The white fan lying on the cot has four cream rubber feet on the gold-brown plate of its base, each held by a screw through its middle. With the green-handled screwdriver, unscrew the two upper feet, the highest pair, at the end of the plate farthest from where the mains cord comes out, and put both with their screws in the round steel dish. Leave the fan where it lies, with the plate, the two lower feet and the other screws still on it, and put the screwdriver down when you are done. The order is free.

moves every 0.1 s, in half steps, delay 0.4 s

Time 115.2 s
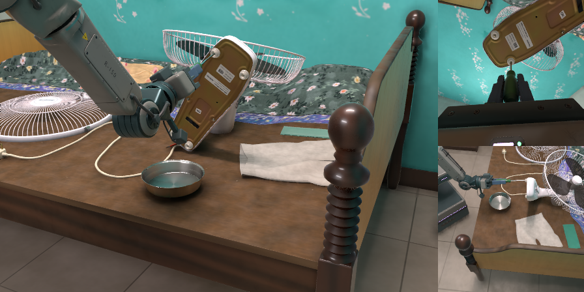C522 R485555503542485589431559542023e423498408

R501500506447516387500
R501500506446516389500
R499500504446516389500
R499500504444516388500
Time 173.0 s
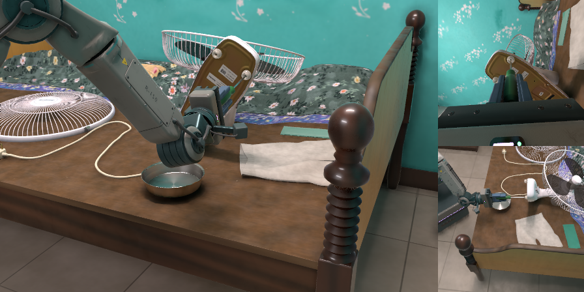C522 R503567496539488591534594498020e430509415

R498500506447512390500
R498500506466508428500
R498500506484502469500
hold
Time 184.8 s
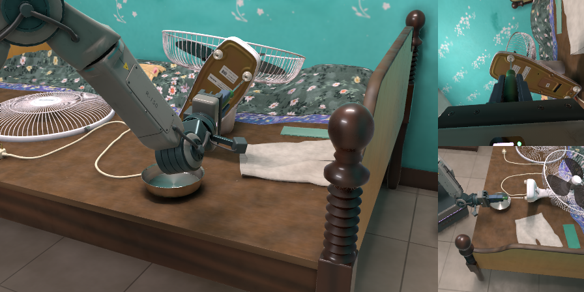C522 R502568492538486591485597521020e434509408

R498498499550484610500
R498498499550484610500
R499500502551482608500
R499498502551482608500
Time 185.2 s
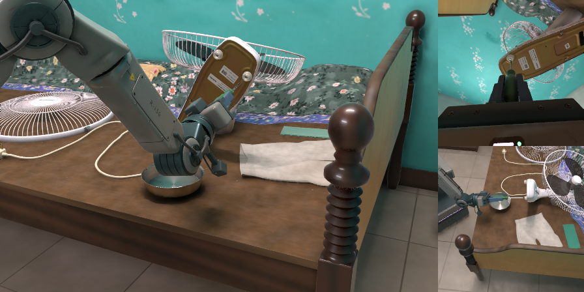C522 R502568493539483590423547543020e439511401

R500498500551482608500
R498496499549484607500
R498498499548484609500
R500498500550482610500
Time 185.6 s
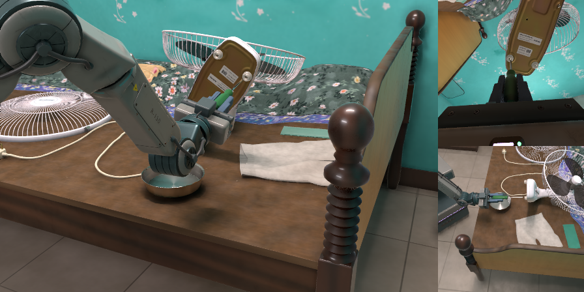C522 R501568493543483589413465535020e443514393

R501500498551482608500e529546439
R501500498551484608500
R498498499551484608500
R500498500551482608500
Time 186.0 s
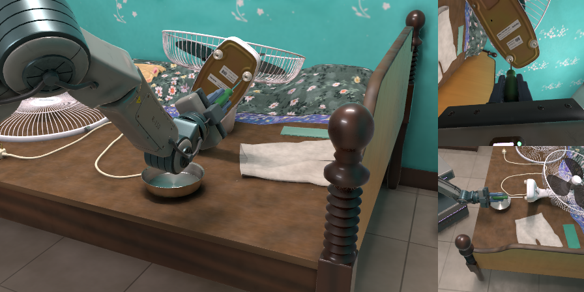C522 R501568493545486588463407504020e447518383

R501500498551482608500
R501500498551484608500
R500500500551484608500
R500500500551484608500
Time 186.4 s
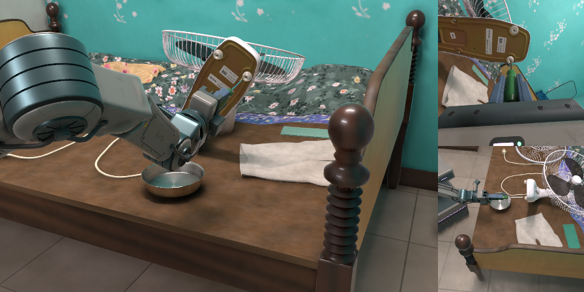C522 R501568493545489588538413470020e452528371

R501500498551484608500
R498502499552484607500
R500504500552484607500
R500504500551484608500e496626492
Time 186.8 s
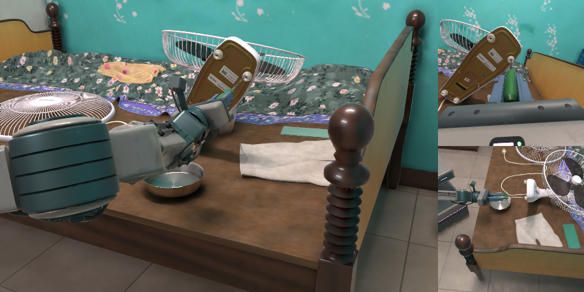C522 R501568493543491590587478456020e458545360

R500502503544486592500
R500502503531490566500
R499500504518494538500
hold
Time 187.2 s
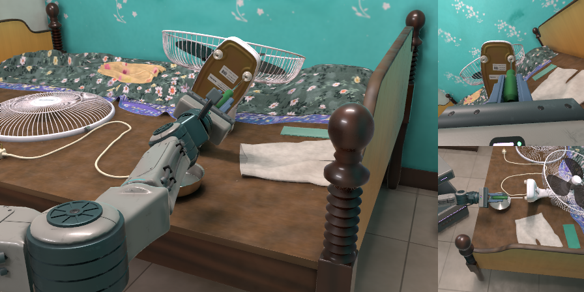C522 R500568493539490591571566477020e459575354

hold
hold
R504498508500500500500
R507496513
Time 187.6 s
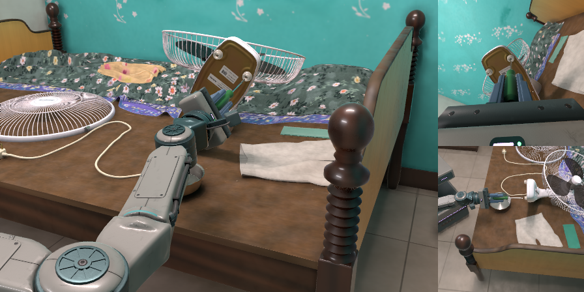C522 R500568494538489592546588492020e459583355

R506496515
R507498511e501508514
R504498511498502496500e501510514
R504500511494502488500
R501498508486504470500
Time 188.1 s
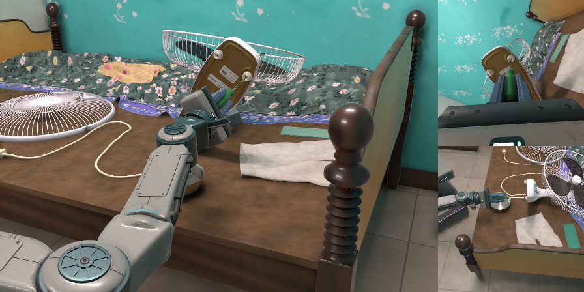C522 R501568495538489592546589492020e459584357

R499498507476506450500
R495496506462510423500
R493496505453512400500
R493494505446514386500
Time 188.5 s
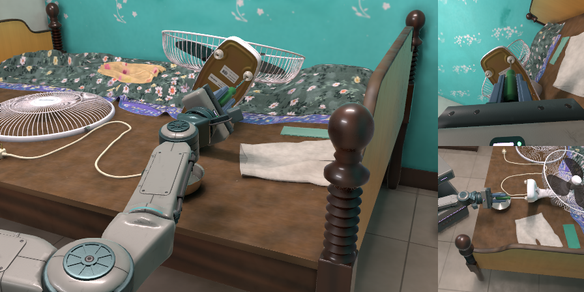C522 R502567497539489591549587490020e459585359

R492496506445514383500e500390513
R493494505445514383500e495380522
R495494503444512382500e487378528
R496494505443512384500
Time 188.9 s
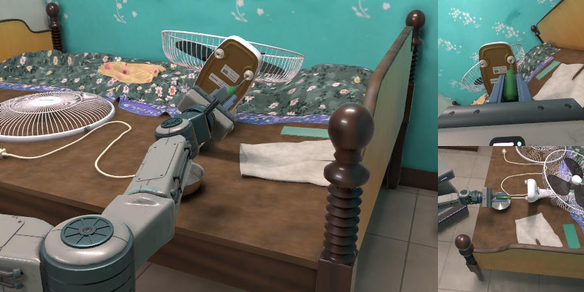C522 R502567498542490590581550468020e460574359

R493496505445514383500
R493496505445514383500
R495498506445512383500
R495496506444512385500
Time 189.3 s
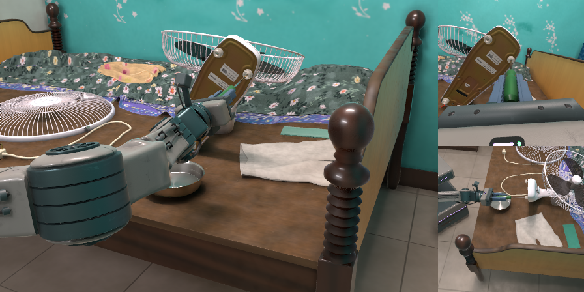C522 R502567498545490589582465455020e459551362

R495498506444514385500
R495498506443514384500
R495500506444512382500
R496500505444512385500
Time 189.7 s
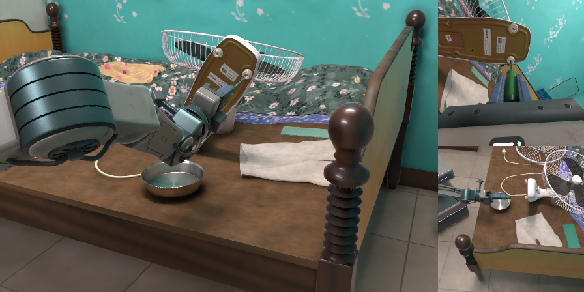C522 R502567497547488587522406475020e454532373

R495500506444514385500
R497498507444514385500
R497500507445514383500
R498500506444514382500
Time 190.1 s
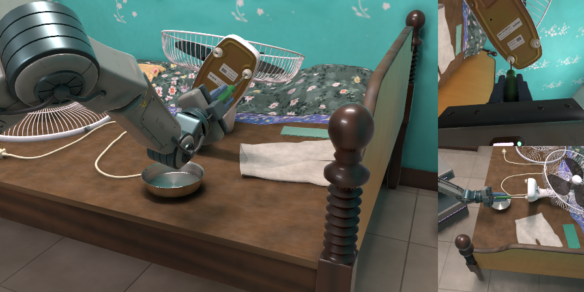C522 R502567497546484587446417513020e448521385

R498500506443514384500
R498498506444514385500
R498500506444514385500
R498500506445514383500
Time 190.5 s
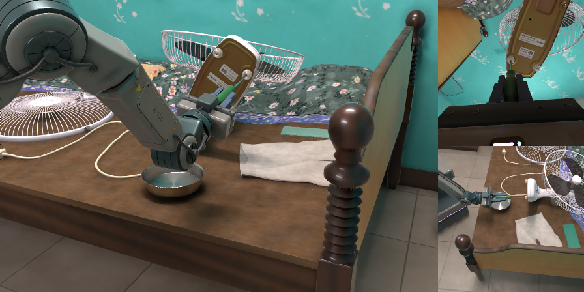C522 R503567497544482588410489542020e443515395

R498500506445514383500
R498500506445514383500
R498498506443514384500
R498498506444514385500
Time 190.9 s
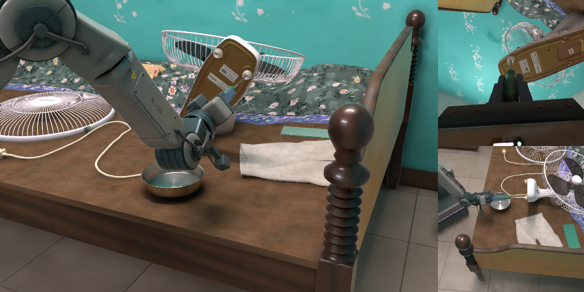C522 R503567496541483590440569540020e438512404

R498500506445514383500
R499500507445514383500
R499498507445514383500
R497498507445512383500
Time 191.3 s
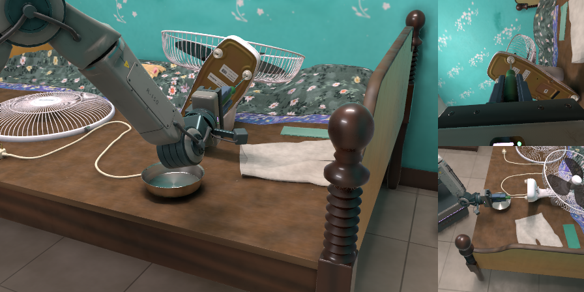C522 R503567496540487591515599508020e432509412

R498500506447512390500
R498500506466506428500
R497500507484500469500
hold
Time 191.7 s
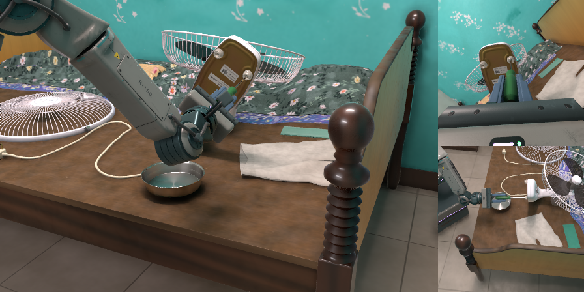C522 R504567496542489590578555470020e426508420

hold
R498500506
R499502502
R503504497
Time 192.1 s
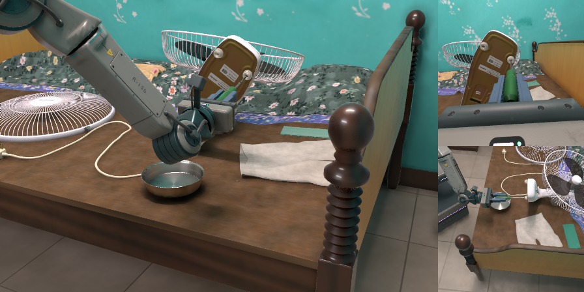C522 R504567496543490590590501457020e422509425

R503504493
R502502491
R499502489
R497502487
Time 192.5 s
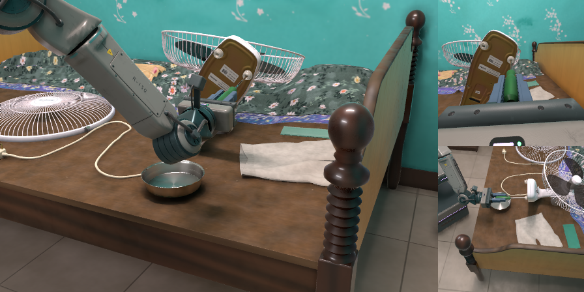C522 R504567495543490590590501457020e422509425

R496502486511498522500
R496500486528492564500
R497500487543486597500
R499500492548484609500
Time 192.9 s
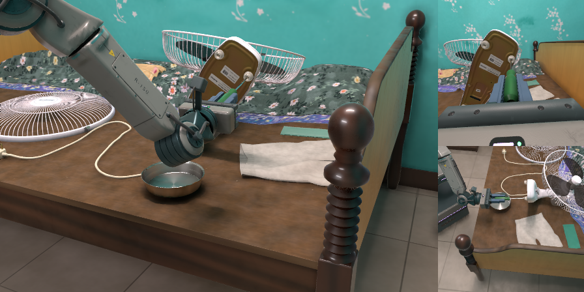C522 R504567494542491590591500458020e423509425

R498502499550484610500
R499500502550484610500
R499500502550484610500
R497500500550484610500
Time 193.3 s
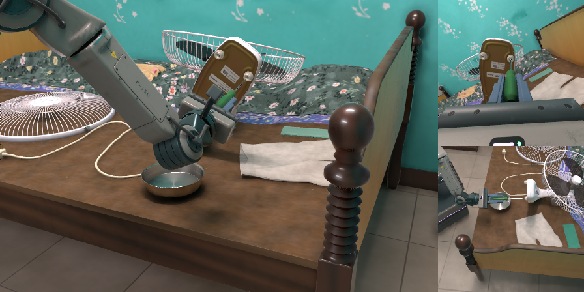C522 R503568491540490591581549469020e426508420

R497498500550484610500
R499498502550484610500
R499498502551484608500
R497500500551484608500
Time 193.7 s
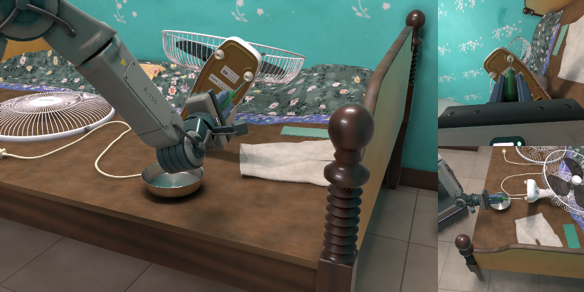C522 R503568492538488592523597503020e431508412

R498502499550482610500
R500500500550482610500
R500498500551482608500
R497498500551484608500
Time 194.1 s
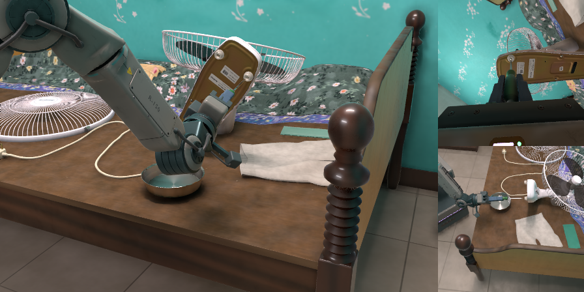C522 R503568492539484591449579536020e436510405

R497498500548484609500
R497498500548482609500e523518449
R500498500551482608500
R501498498551484608500
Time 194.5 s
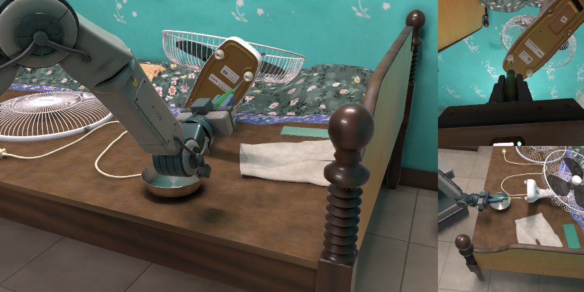C522 R502568492541482589410506543020e441513397

R497498500551482608500
R498498499551482608500
R500500500551482608500
R500498500551482608500
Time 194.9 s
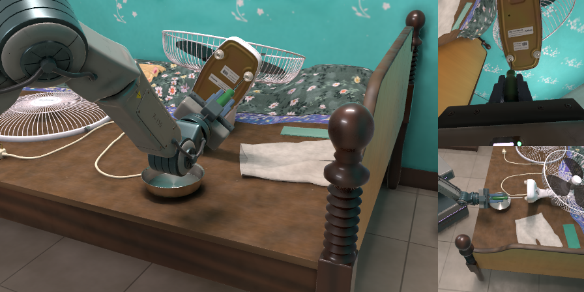C522 R502568492544484588432430521020e445516387

R500500500551482608500
R500498497551484608500
R501500498549484607500
R500500500551482608500
